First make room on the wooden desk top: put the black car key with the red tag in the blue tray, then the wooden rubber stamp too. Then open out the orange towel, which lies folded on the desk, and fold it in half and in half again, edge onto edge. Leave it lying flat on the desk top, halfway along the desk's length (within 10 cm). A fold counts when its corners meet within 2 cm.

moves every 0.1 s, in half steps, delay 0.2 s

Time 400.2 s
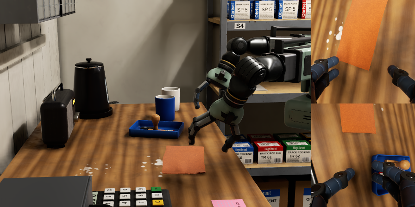C513 R542594648451584477413454518028t500477646i512522647m488522647e597544664 L536599561465587535594532515083t500551646i512451647m488451647e576547556

R514468638502524488500 L483492537503464470500
R520468637502524488500 L483492535503462470500
R526468635502524488500 L483492535501462472500
R532468631500522490500 L483492535499460472500
R534470623500520490500 L483492535497460474500
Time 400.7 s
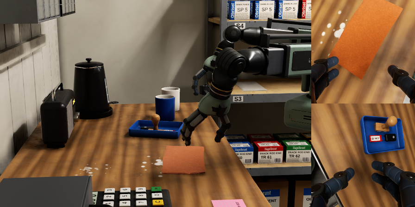C513 R544588678455588486414461532028t500477646i512522647m488522647e597537684 L532598568476592531591510541084t500551646i512451647m488450647e567543564

R531474603500518492500 L483492535497458474500
R522480577500514492500 L483494535495458476500
R513488546 L483494535493458478500
R507494522 L483494535493458480500
L485492534491458480500
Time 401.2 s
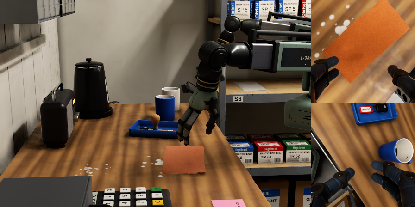C513 R550583700459591491416467544028t500477646i512522647m488522647e600531700 L528597575486596523575495566084t500551646i512451647m488450647e559540572

L485492534491456482500
L485492534490456484500
L483494535488456486500
L485494534488456486500
L485494534486454488500
